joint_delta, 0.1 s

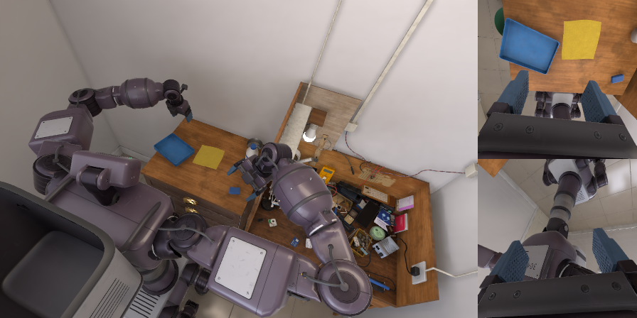R joints 95 111 -78 138 -38 80 -115, 298 -290 1323, -22 44 -87, -41 -85 -32, 94. L joints 71 50 -61 95 77 -86 54, 632 152 1157, 19 -6 -98, -6 -100 5, 77. Torso joints 338. Camera -107 -393 2006, 58 18 -80, 39 -92 8

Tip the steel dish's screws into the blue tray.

R453588463496495539421500 L525451487448479521493491 T499
